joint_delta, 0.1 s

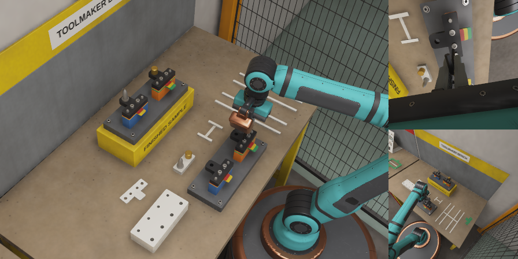R joints -7 -32 119 1 92 -78, 333 40 171, 2 2 -100, -100 8 -2, 6. Camera 147 1043 1292, 22 -62 -76, -91 -41 7

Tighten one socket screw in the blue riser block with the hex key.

R500500503500497500494
